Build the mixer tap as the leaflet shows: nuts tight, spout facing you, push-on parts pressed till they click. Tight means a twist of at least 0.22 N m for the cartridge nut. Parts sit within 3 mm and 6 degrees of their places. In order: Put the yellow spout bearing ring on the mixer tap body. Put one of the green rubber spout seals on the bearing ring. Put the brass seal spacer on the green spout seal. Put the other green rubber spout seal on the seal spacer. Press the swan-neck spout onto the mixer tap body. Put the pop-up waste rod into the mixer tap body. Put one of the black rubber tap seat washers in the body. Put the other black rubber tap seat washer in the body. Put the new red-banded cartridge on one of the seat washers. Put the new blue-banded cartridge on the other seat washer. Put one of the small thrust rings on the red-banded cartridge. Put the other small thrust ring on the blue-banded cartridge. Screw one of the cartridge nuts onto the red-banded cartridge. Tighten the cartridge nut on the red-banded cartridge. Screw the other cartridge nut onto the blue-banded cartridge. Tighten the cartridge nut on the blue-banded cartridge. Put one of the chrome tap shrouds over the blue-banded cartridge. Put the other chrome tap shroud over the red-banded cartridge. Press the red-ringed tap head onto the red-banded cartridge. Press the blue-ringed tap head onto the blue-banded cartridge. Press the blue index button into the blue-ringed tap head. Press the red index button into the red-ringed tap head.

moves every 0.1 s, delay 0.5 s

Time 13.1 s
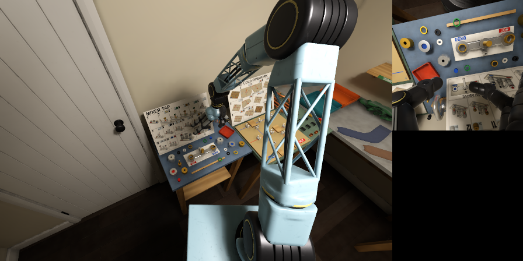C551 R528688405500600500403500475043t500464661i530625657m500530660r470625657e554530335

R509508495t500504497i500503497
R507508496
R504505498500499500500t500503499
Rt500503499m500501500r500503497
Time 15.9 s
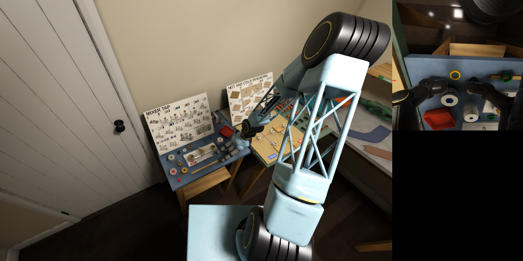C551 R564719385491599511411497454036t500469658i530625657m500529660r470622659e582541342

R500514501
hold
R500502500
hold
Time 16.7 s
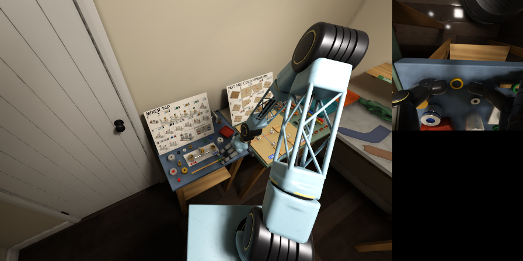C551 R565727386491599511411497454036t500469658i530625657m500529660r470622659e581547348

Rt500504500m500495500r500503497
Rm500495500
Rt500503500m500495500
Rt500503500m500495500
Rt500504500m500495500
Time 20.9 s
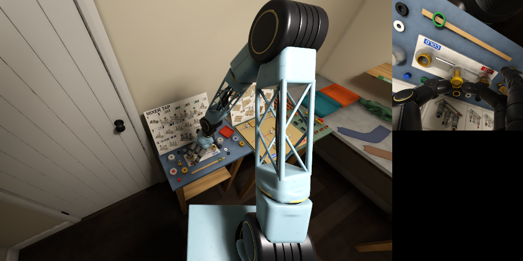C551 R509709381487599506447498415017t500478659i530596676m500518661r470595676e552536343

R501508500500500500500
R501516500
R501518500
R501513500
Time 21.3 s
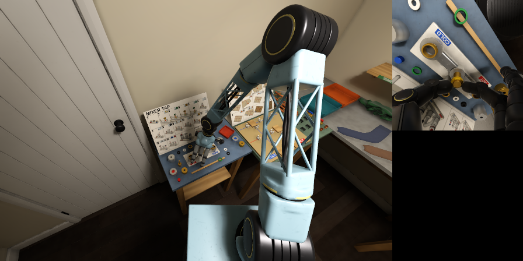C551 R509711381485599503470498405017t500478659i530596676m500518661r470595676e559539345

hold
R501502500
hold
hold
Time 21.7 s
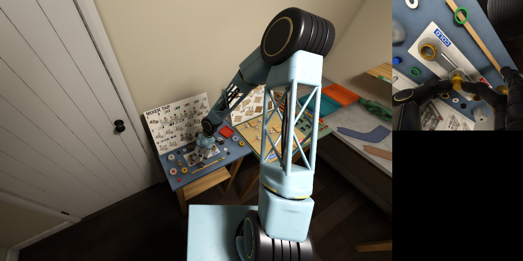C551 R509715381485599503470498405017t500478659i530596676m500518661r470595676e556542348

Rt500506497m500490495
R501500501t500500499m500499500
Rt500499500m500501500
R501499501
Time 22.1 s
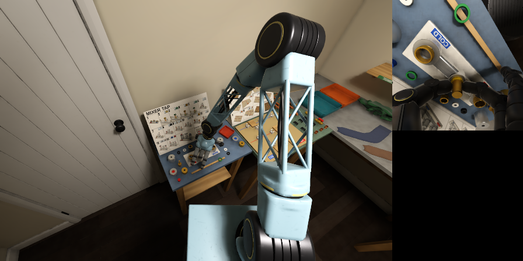C551 R509717381485599503470498405017t500478659i530596676m500518661r470595676e555543349

Rt500498500m500501500
R500496500t500498500m500501500
R500486501t500495500i500502499m500505500r500502499
R500476502t500493500i500515492m500509499r500514493
R499472504498502500500t500490500i500520489m500510499r500520488
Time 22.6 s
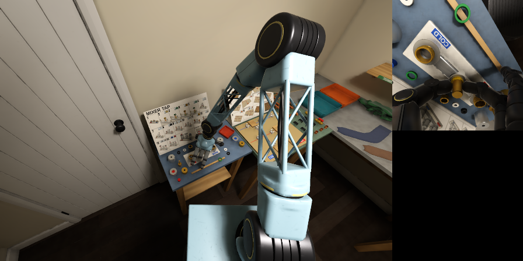C551 R509717381485599503470498405018t500478658i530596676m500519661r470595676e556543349

R498476509496506499500t500489500i500519488m500510499r500519488
R498483521493513498500t500489505i500513490m500510504r500514490
R498491532489519498500t500489511i500505495m500510510r500509493e506513513
R498506538486522498500t500488515i500505496m500511514r500506495e505528526
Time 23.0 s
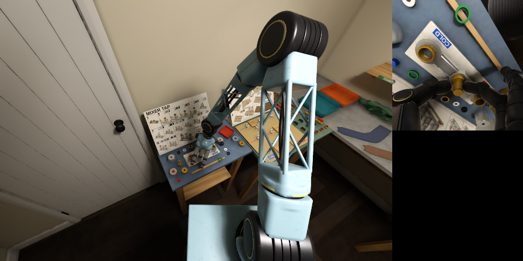C551 R509713382485599503470498405024t500474658i530597675m500522661r470597675e558539346

R497519537486522499500m500505510r500504497e503538533
R498525527491517500500m500504506
R499523516495510500500i500505495
R500514506t500499501
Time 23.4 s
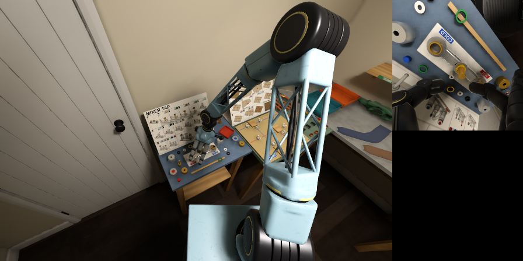C551 R509704390488599496454491412054t500460663i530617663m500537665r470620660e563540346

Rt500501499i500504496
R500500500t500502499i500503497
Rt500502499i500503497
R499502500i500503497
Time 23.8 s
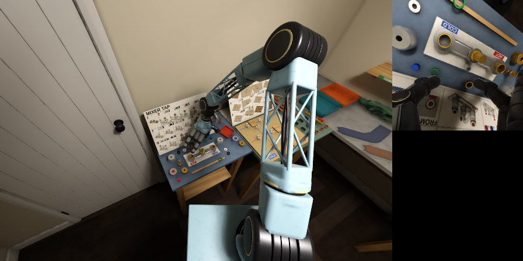C551 R508712401486598484434479428070t500451675i530622660m500545676r470625657e564553357

R498509500i500503497
R497516499i500503497
R499517499i500503497
R499513500i500506494
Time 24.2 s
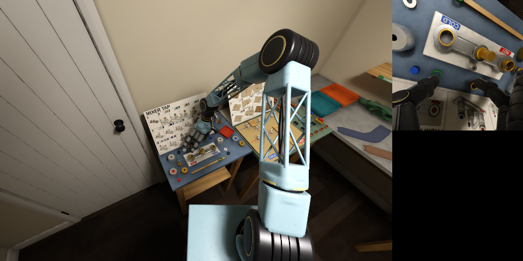C551 R508713401486598484434479428070t500452675i530620661m500545676r470625657e563554358

R496506500
R490503500
R486503501
R486503501
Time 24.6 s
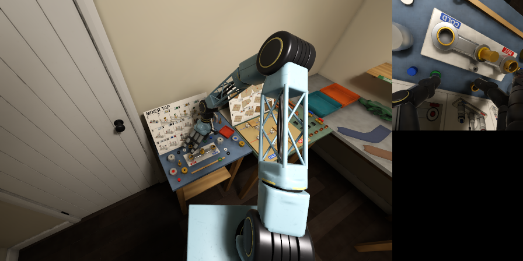C551 R507718401486598484434479428070t500452675i530618663m500545676r470624657e562558361

R491503500t500499500
hold
R498501499t500499501
R498498499t500499501
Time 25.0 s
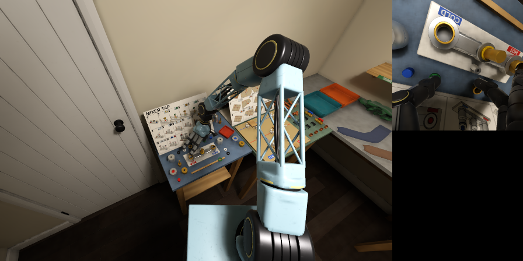C551 R505720401487598485434480428069t500453674i530619662m500545676r470624657e559558362

R499494500
R500490500
R500492500
Rt500501500
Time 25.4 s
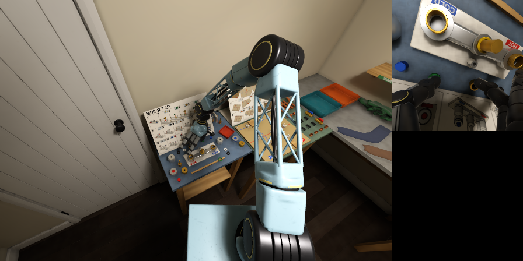C551 R502720402487598485433480428070t500452674i530619662m500545676r470624657e558559362

R500500500
hold
hold
hold
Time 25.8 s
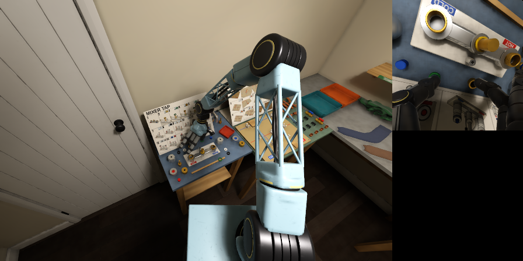C551 R502717402486598485434479428070t500451675i530619662m500545676r470624657e559557361

R503494502501502499500t500504495m500496495
R506488505502504498500t500507490m500493490
R509488508504507497500t500509485m500491485
R511495512504510496500t500510487m500491489
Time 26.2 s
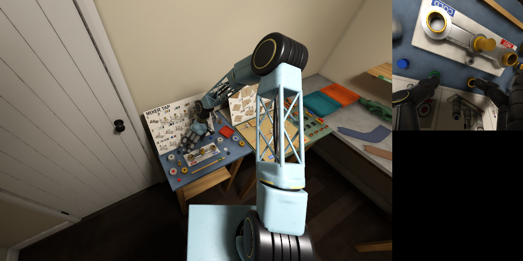C551 R502717402486598484434479428070t500452675i530619662m500545676r470624657e559557361

R512504515504511495500t500508492m500492494
R511511517504510494500m500497498
R508515512504508495500t500503499m500497499
R504514506503505497500t500498505m500497499
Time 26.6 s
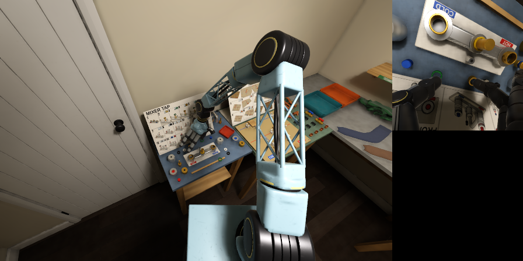C551 R504713404488599488429483431054t500459666i530619662m500537666r470624657e558553358

R501509502i500503497m500489497r500497502
Rt500497500i500506495m500499500r500500499
R500500500t500502497m500502501
Rt500503498i500505496r500503498
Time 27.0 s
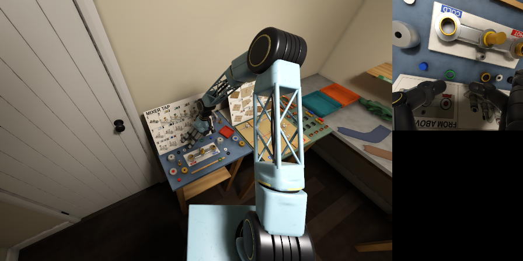C551 R508717410493600495419491441039t500468656i530619662m500530660r470624657e551554358

Rt500503499i500503497
hold
R500505499
R501512499
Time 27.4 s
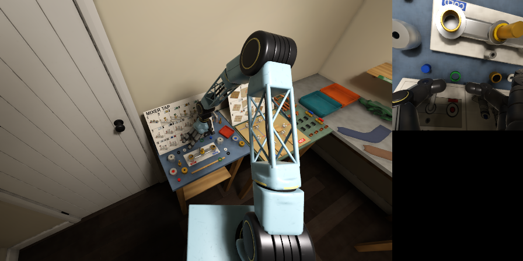C551 R509719410494600496418493443036t500466660i530620661m500525659r470623658e549555359

R501517499
R501515500
R500510500
hold
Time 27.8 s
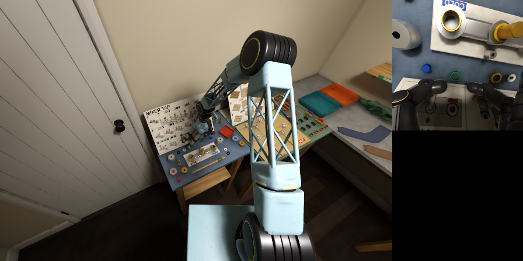C551 R509719410494600496418493443036t500468658i530624657m500528660r470625657e549555359

hold
hold
hold
Rt500503500m500497500
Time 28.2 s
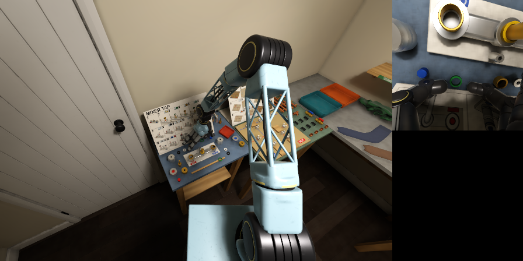C551 R509725410494600496418493443036t500469658i530625657m500528660r470624657e548559362

R501501500t500505500m500495500
hold
Rt500504500m500495500
Rm500495500
Rt500503500m500495500
Rt500503500m500495500
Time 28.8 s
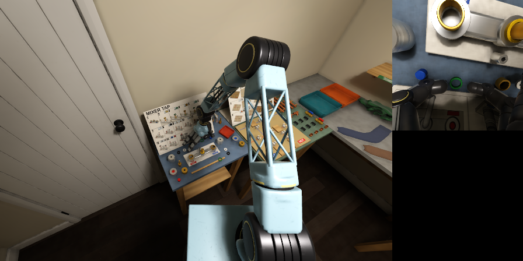C551 R509726410494600496418493443033t500470658i530625657m500527660r470624657e548559362

Rt500504500m500495500
Rt500504500m500495500
Rt500501499i500499501m500497499
Rt500502498i500496504m500495497r500498502
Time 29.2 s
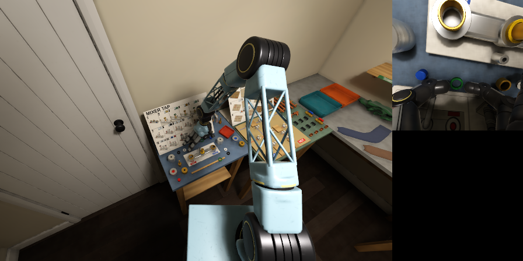C551 R509726410494600496418493443022t500475658i530625657m500520660r470624657e548559362

R500500500i500494505r500497503
R500493499r500496503
R500485497500502500500t500504499m500495498
R501477491500506500500i500496503m500494498r500497502
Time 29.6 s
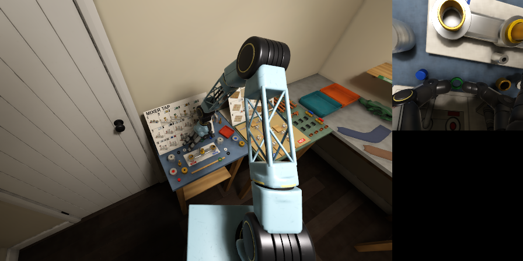C551 R509726410494600496418493443018t500476659i530625657m500518661r470624657e548559362

R501472483500511500500t500504498i500495504m500493497r500494504
R500464471500518500500t500505498i500494504m500492496r500493505
R499460459499525500500i500495504m500491496r500494505
R499462455499529500500t500506497i500496503m500490495r500495504
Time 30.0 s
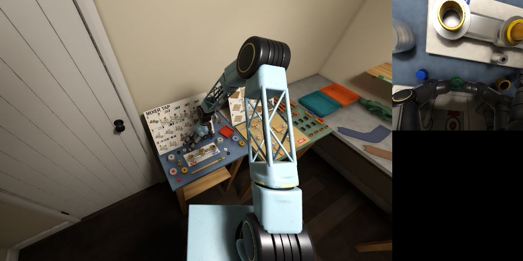C551 R509724410494600496418493443018t500476658i530619662m500517660r470620661e549557360

R499470457499529500500t500507497i500496503m500489495r500495503
R500487464499525500500
R500503472499519500500t500508496m500488494r500496502
R501514484499511500500
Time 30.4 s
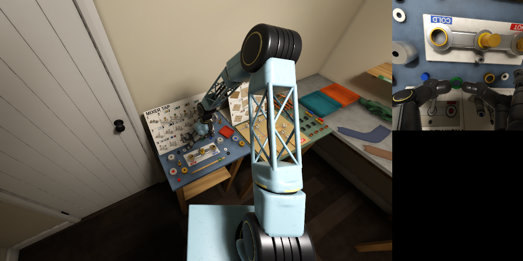C551 R509712401493600498408493461017t500476658i530613666m500517660r470614665e546542348

R500514494t500509496i500498501m500486493r500496502
R500509499
Rt500510495i500496502m500484491r500496503
Ri500495503r500496503
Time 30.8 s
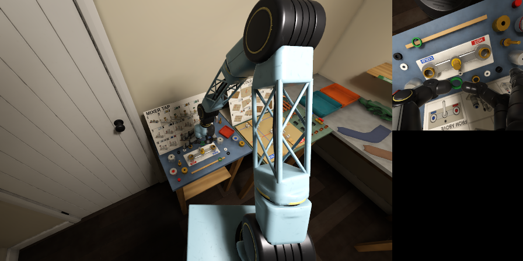C551 R509702385493600501400493498017t500477658i530609669m500517661r470608669e541531337

Ri500495503m500483490r500496503
Rt500511495i500495503m500482490r500496502
R500501499500500498500
R500503498500500497500t500512494i500497501m500481489r500497501
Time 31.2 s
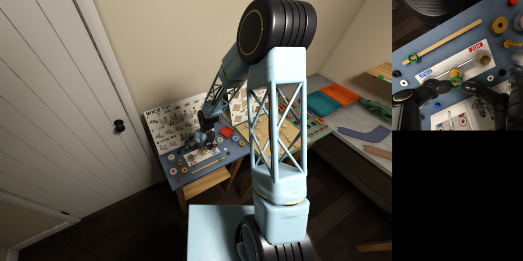C551 R509707382493600500400493505017t500477658i530606671m500517661r470604671e539533339

R499504499500501498500i500497501r500497501
R500505500500504499500i500497501r500497501
R501505500500515500500i500496502e487502500
R500505499500526500500
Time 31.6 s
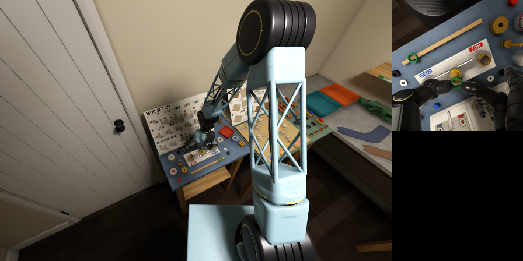C551 R509707382493600500400493505017t500477659i530601674m500517661r470599674e538533339

R500504499500533500500
R501503500500533500500
R501502499500522500500
R500501499
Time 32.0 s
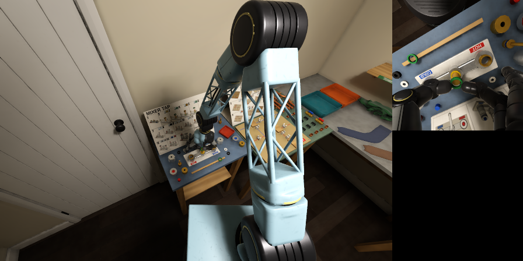C551 R509709382495600501401495514017t500477659i530597675m500517661r470595676e534534339

hold
hold
R500507500
R500513500
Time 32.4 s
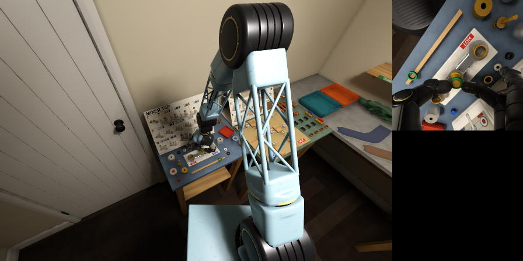C551 R509710382496600502414495551017t500477659i530595677m500517661r470595676e528534338

R500513500
R500509500
hold
hold
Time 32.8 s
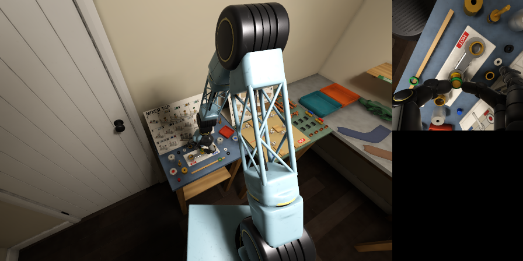C551 R509710382496600503416495554017t500477659i530595677m500517661r470595676e527535338

hold
hold
Rt500506497m500490495
R500498499t500500499m500499500
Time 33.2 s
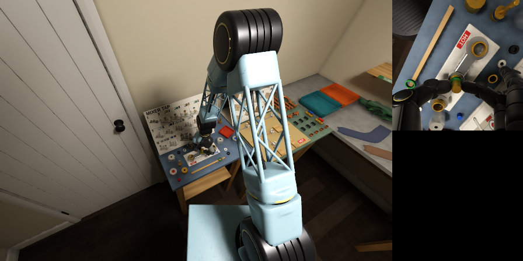C551 R509715382496600502416495554017t500477659i530595677m500517661r470595676e526538341

Rt500499500m500501500
hold
Rt500498500m500502500
R500497500t500498500m500502500
R500485500t500496500i500515492m500506500r500514493
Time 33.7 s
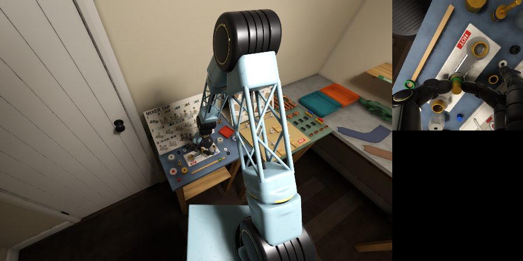C551 R509715382496600503416495554017t500477659i530595677m500517661r470595676e526538341

R500473500500502500500t500493499i500519489m500509499r500520489
R497475501499511501500t500494500i500518489m500509500r500519488
R494485503499521502500t500497500i500516489m500505500r500515489
R491494507498534502500t500499500i500512491m500502500r500511492
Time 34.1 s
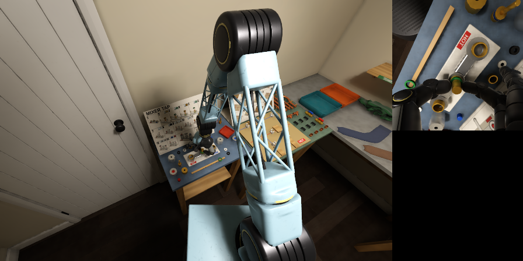C551 R509714381496600502416495554020t500475658i530595677m500519661r470595676e526537340

R488496507498544503500r500507494
R487498507499550504500i500504497
R488500508500551504500r500502498
R487503509501551504500
